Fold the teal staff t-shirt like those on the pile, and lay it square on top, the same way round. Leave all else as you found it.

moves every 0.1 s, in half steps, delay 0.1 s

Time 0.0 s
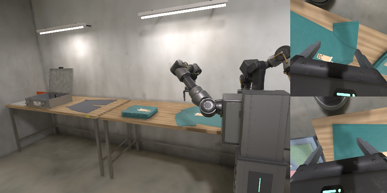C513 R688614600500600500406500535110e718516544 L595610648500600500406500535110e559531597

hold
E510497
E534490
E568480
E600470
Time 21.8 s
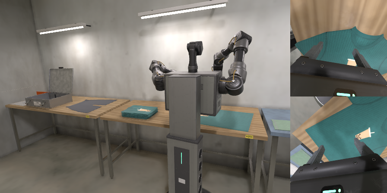C513 R654593642500600500433500575090e679491589 L574633697500600500555500583089e521534699

R580556450500534500494e602562476 L500522500500500500494
R578558451499536498500e598568474 L498524501
R574560453499538498494e591572471 L498526501500500500494e500528507
R574562455500540500500e588578468 L498526501
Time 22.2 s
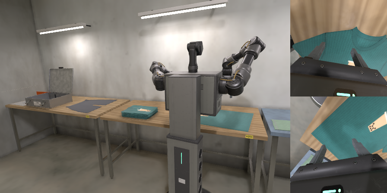C513 R669604632500600500453500588078e699504584 L574638697500600500555500583077e522537700

R570566457500540500494e578576467 L499526503502500499494
R567568459500540500500e571580466 L500526500
R560568461499540498494e562580467 L500526500500500500494
R555566464499540498500 L500526500
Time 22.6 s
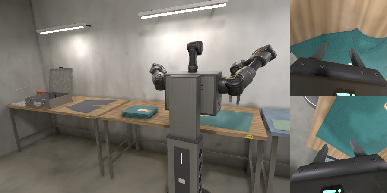C513 R683617624499600500479500598066e713520577 L574643697500600500555500583065e522541701

R549566469500540500494 L499526503500500500494
R543566475500538500500e536566475 L499526503
R539568475500538500496e534570476 L498526501500500500496e498528504
R534566478502538499500e526564481 L498524501
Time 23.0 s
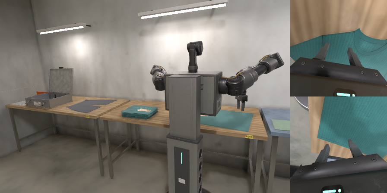C513 R692630618499600500505500600055e721533572 L574648697500600500555500583055e523546701

R529564483502536499500 L498524501
R522560485500534500500 L500522500
R516558488500532500500e515552489 L500522500
R514554492499530498500e515558489 L500520500
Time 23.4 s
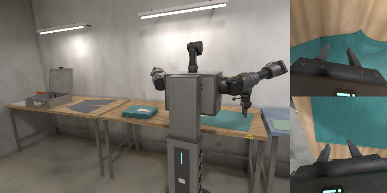C513 R698643615499600500529500596055e724543569 L574653697500600500555500583055e523550702

R512552493499528498500e510552494 L498518501
R509548495500526500500e504540500 L500516500
R504544495502524499500 L499514503e498520501
R502538499502520499500 L500514500e494528501
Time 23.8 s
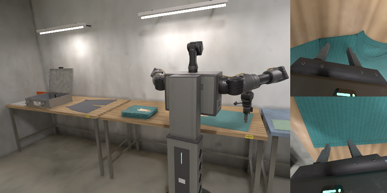C513 R700653614500600500547500588055e725552569 L574656698500600500555500583055e524552702

R502530499500516500500 L498512501e489524502
R500518500500510500500
hold
hold
